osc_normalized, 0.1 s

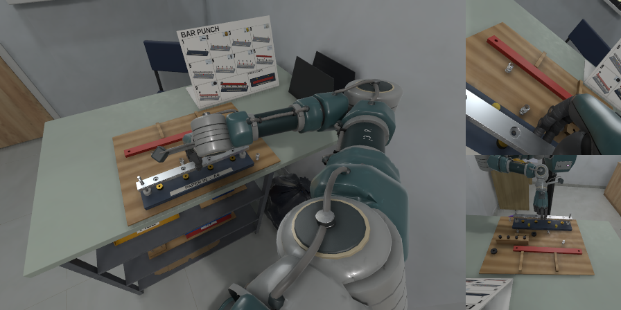R 434 -269 877, 2 2 -100, 93 -37 1, 20, tips 14 29 124, 23 64 125, 6 64 126, -10 43 56, -22 41 51. Base. Camera 104 -63 1348, 43 -48 -76, -75 -67 0

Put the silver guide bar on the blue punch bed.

[0.000, 0.000, 0.000, 0.000, 0.000, 0.000, 0.89, 0.000, 0.000, 0.000, 0.000, 0.000, 0.000, 0.000, 0.000, 0.000, 0.000, 0.000, 0.000, 0.000, 0.000, 0.000, 0.000, 0.000, 0.000]
